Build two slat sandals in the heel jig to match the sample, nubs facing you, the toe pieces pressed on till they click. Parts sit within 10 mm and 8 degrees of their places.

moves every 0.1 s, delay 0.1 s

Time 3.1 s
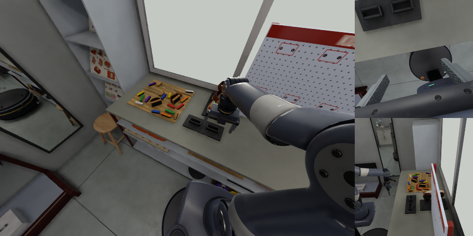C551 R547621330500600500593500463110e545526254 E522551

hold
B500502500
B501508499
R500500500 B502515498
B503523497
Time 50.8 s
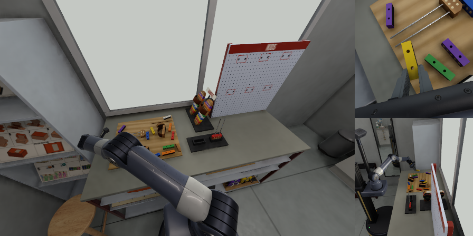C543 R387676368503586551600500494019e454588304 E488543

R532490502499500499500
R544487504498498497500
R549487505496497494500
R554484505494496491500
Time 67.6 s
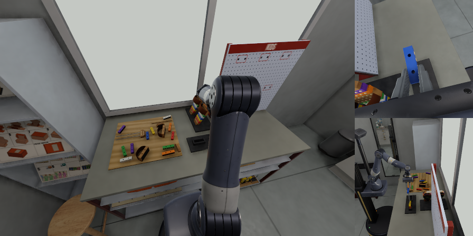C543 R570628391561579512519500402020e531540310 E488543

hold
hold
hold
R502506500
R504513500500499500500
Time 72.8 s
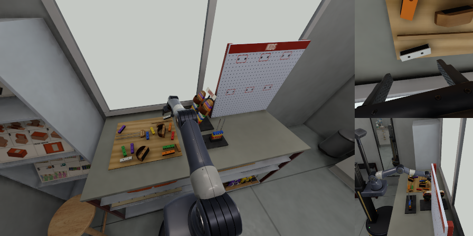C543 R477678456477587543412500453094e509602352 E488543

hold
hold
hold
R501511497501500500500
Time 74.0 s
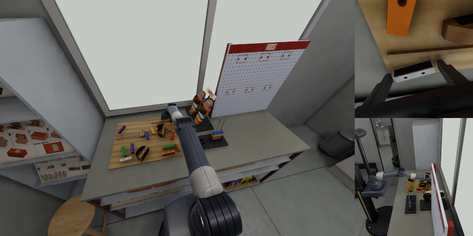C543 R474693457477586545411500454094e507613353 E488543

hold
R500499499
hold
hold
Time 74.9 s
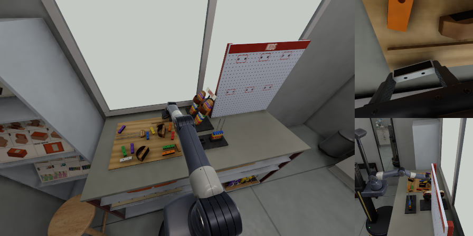C543 R474689457477586545411500454077e507609353 E488543

R500469499
R500476499
R501487499
hold
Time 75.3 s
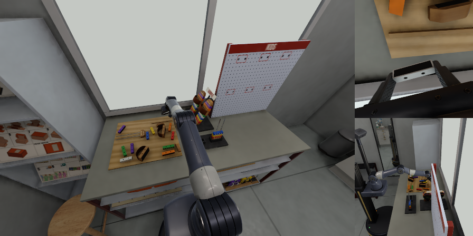C543 R474677457477587544411500454077e507601352 E488543

hold
R500498500
hold
hold
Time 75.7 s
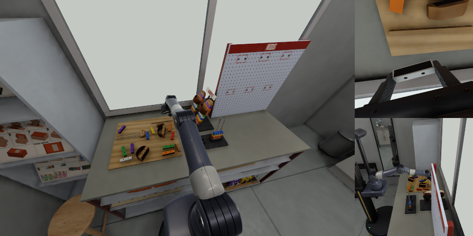C543 R474675457477587545411500454077e508601352 E488543

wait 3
R501499498
hold
R500499499
hold
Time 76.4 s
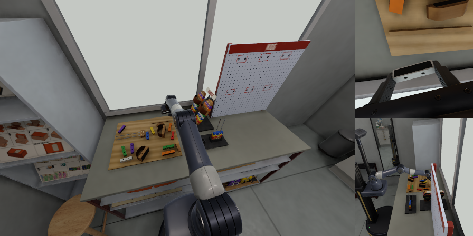C543 R474675456477587545411500454077e507600352 E488543

hold
R501496499
R501490499e500491500
R501482499e499482500
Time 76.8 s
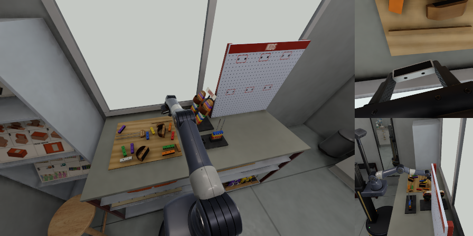C543 R474675456477587545411500454077e507600351 E488543

R501475499e499477500
R501474499e499477500
R501475499e499478500
R501480499e499480500
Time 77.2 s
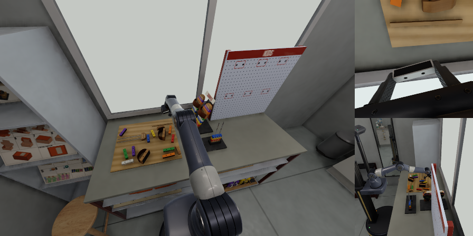C543 R474675456477587545411500454077e507601351 E488543

R501488499e499488500
hold
hold
hold
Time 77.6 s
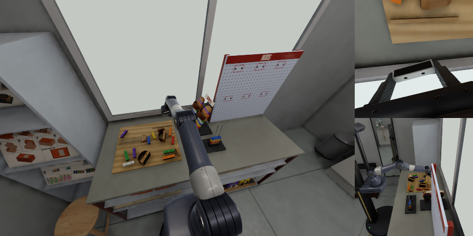C543 R474676456477587544411500454077e507600352 E488543

R500497499
hold
R506497496501499499500
R518493488500498498500
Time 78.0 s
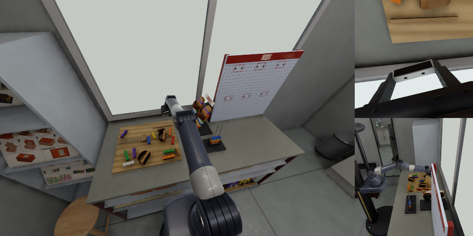C543 R474676456477587545411500454077e507600351 E488543

R532488480499492494500
R542485474499483488500
R546484471498475482500
R545484470496468479500
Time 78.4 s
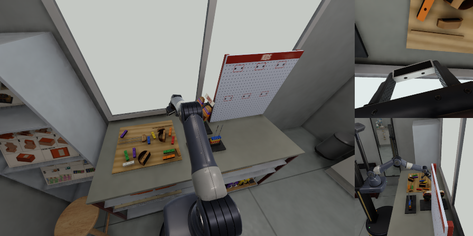C543 R488671447481589541422511439077e513586348 E488543

R543486471494463478500
R542486471492462479500
R542485471491462481500
R542485470489461484500
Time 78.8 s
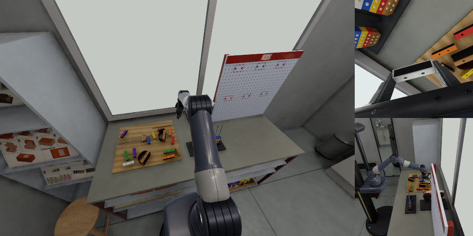C543 R506665435492597525471522407077e519575344 E488543

R542486470487460486500
R540486471486459488500
R540486471485459491500
R541486470484460495500
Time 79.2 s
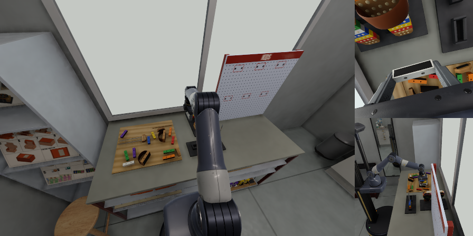C543 R523659423502600505532504405077e525569341 E488543

R543485470482460497500
R542484470481460500500
R540484470481461503500
R540484469481461506500
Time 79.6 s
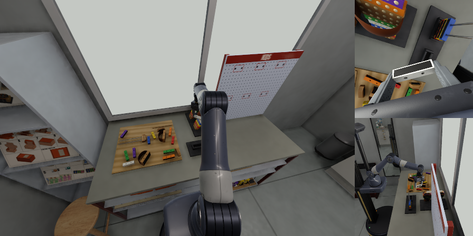C543 R541652410508598482580483442077e532568340 E488543

R540484469480462509500
R540483470480464512500
R541484471482469513500
R544486471485476511500
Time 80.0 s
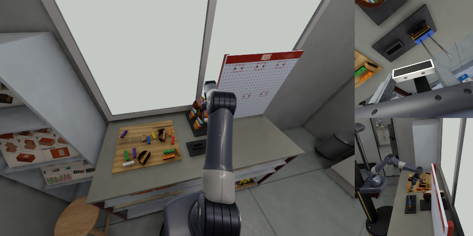C543 R558646397509591460599489498077e540568340 E488543

R541492473490483508500
R532502479495492504500
R520507486498497501500
R509505494
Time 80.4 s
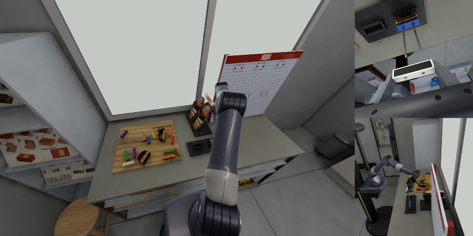C543 R574644387509587451598501519077e548568338 E488543

hold
R500499499
hold
R499500501
R498502505
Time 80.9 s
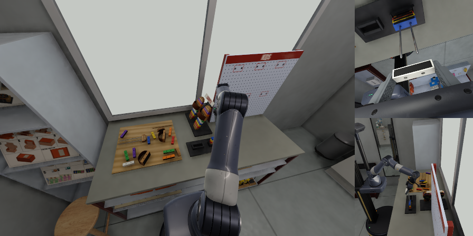C543 R575645386509587451598501520077e549568337 E488543

R498504508500500499500
R498505510
R498505508
R499505503
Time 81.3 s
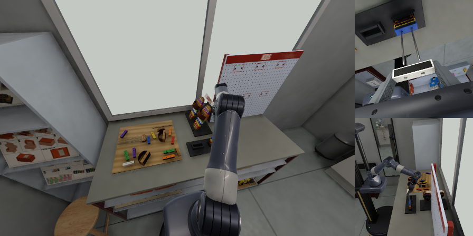C543 R574647390510586451598500520077e548571340 E488543

R500505499
R500507498
R500507498
hold
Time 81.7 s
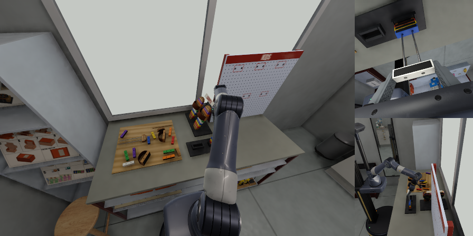C543 R574650391510586451598500520077e548573341 E488543

hold
R500499499
hold
R500505499
R500518500
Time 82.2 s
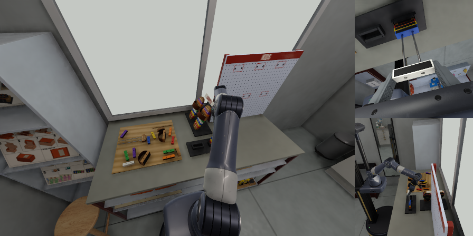C543 R574651391510587451598500520077e548573341 E488543

R500530500
R500536500
R500539499
R500541498
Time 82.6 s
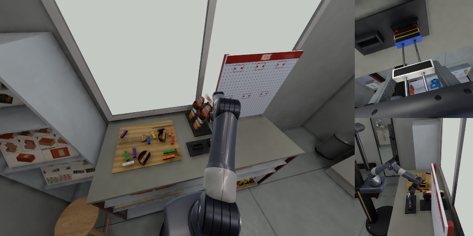C543 R574664391510586451598500520077e549579344 E488543

R500539498
R500533499
R500523500
R500514499
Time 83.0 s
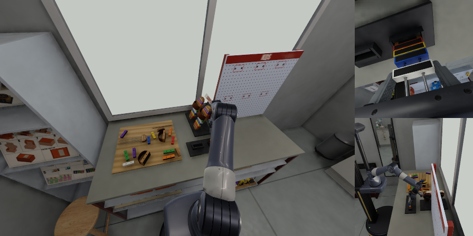C543 R574681391510586451598500520077e550587348 E488543

R500507499500500500514
R500502499500500500512
hold
hold
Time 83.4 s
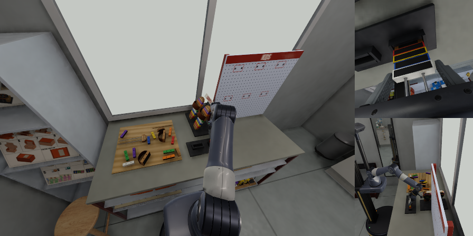C543 R574684391510586450598500520089e550590349 E488543

hold
hold
R498487506
R496475513
R496469515
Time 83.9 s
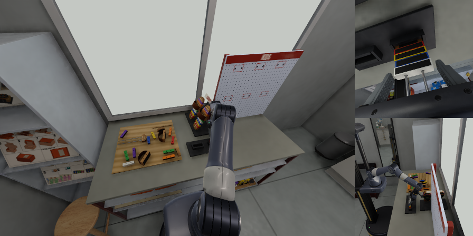C543 R574680393510586451598500520089e550590349 E488543

R495468515501501499460
R486469514504508497460
R474473511507515493460
R461486502509519489460
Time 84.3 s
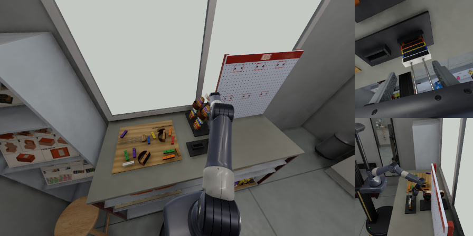C543 R569667400509588453599496512071e548588349 E488543

R451498493511520486500
R450504487511519485500
R450504485511518485500
R452505486510517487500
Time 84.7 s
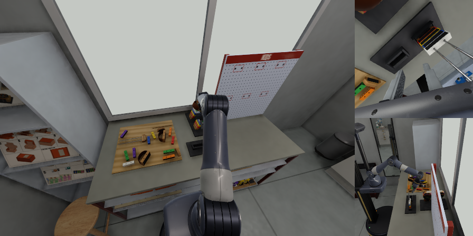C543 R549666397517592464595475481036e536574344 E488543

R452506487511517488500
R454508487511516488500
R454509486512516489500
R454509485513516490500
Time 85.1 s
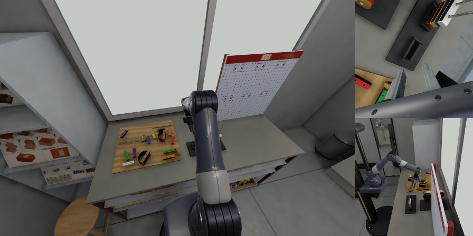C543 R528669392527593474581463454036e522567339 E488543

R454510484513516490500
R454512482514516491500
R456513481515516492500
R456514480516517492500
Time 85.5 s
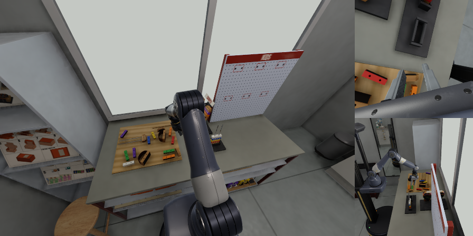C543 R507675385536592485561465429036e508564334 E488543

R456516480517517493500
R456519482518516494500
R457521483518516495500
R461526484518515496500
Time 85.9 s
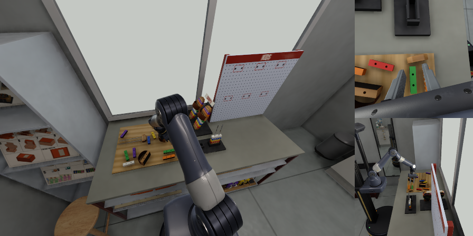C543 R488682377544590499538480410036e493566330 E488543

R465529486517514496500
R477529490512509498500
R489526495506504500500
R498515498
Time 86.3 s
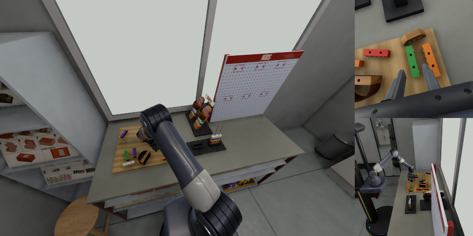C543 R475695372549586510522499402036e479575327 E488543

hold
R500499500501500500500
hold
R501500499
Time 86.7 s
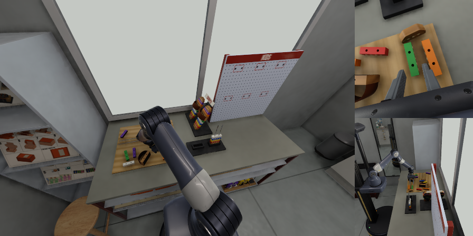C543 R474697372550586511521500402036e478578328 E488543

R502501499
R503510501500501501500
R504519503
R504522502
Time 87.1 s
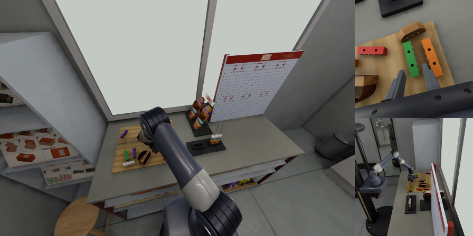C543 R475701373549587510520500402036e477580329 E488543

R503520501
R501511500
hold
hold
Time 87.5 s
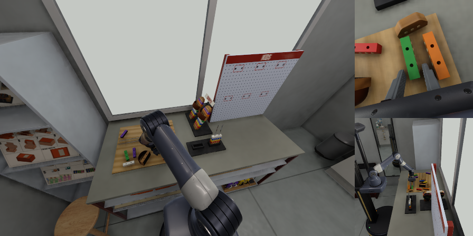C543 R475708373549587510520500402036e476586331 E488543

R502499500500500500473
hold
R501499499
hold
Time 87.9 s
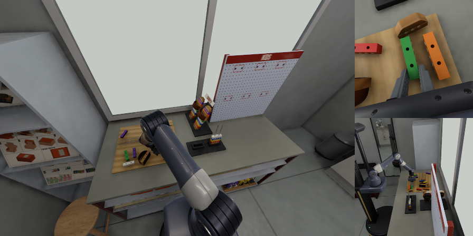C543 R476708373549586510520500402020e476586331 E488543

hold
hold
R501498500
R501490500
R501481499
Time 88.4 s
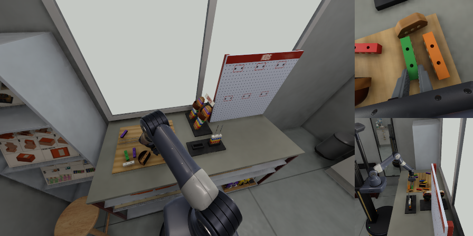C543 R476707373549586510520500402019e476586331 E488543

R501472500
R500468501
R500471501
R500478501
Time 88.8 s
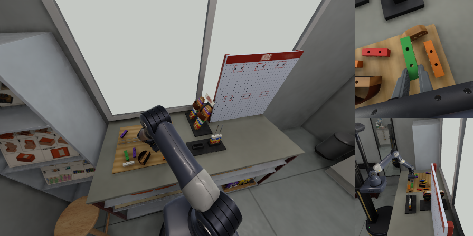C543 R475695374549587510520500402019e479578328 E488543

R501487500
hold
hold
hold
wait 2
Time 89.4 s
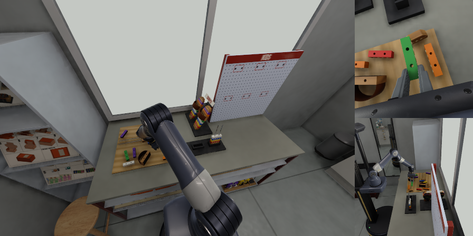C543 R475691374549587510520500402019e480574327 E488543

R501499500
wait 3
R512492502
R524484505500501499500
R535476507
R542471509501501498500
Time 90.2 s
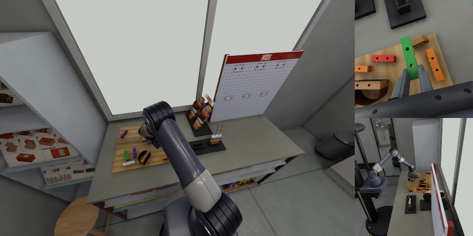C543 R480688375550586510520500402019e483571327 E488543

R546470509501501498500
R547473508
R547472508500501499500
R546469507501501498500
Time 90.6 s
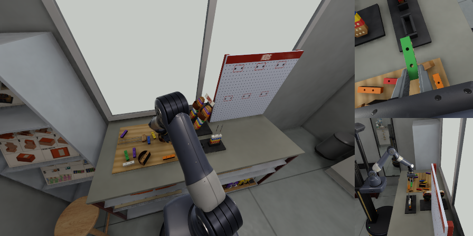C543 R499676379551585510519500402019e496561326 E488543

R545469507
R546470507
R545472508
R546473509501500499500
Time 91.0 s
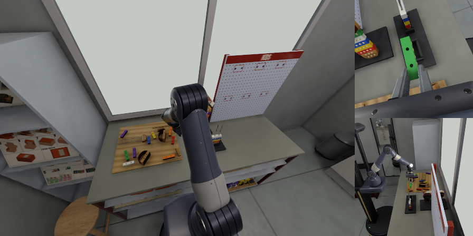C543 R519663382552585510518501402019e508552322 E488543

R545473509
R545473508501500500500
R546473508501499500500
R547474509
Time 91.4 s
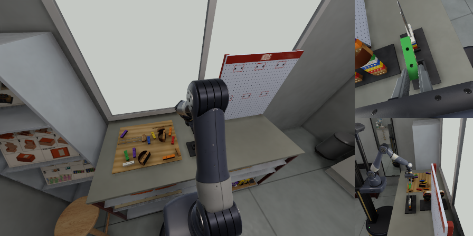C543 R539651386552584511518502402019e520546318 E488543

R548474508501499500500
R548475506500499500500
R546480504498499502500
R541490504497499504500
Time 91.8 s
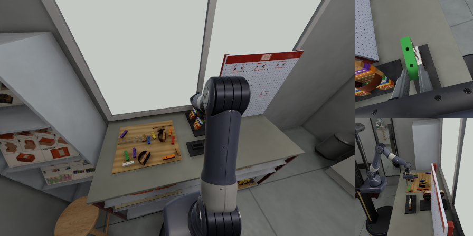C543 R559640390552585512520502402019e529542313 E488543

R525506502
R507519500
R499515499
R499505499500500500500
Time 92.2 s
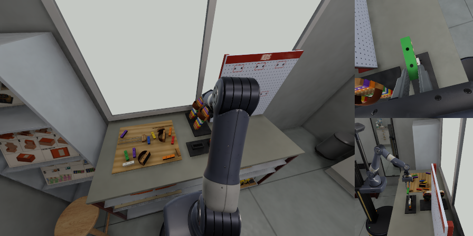C543 R570642391548587510520500402019e534544315 E488543

hold
hold
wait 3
R499500499
hold
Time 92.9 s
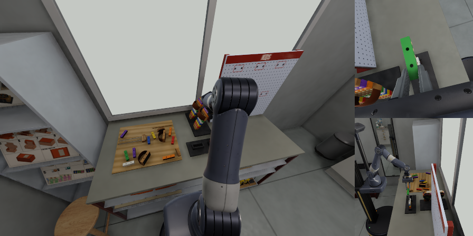C543 R570643391548587510520500402019e535544316 E488543

hold
hold
R498503498
R495506498
R494508498
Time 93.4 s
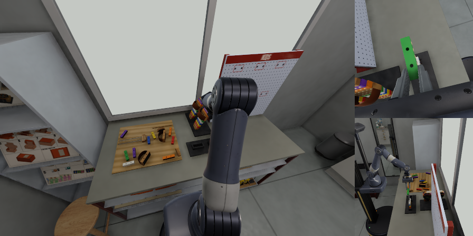C543 R570644391548587510520500402019e534544316 E488543

R494508498
R496507499
R498506499
R500507499
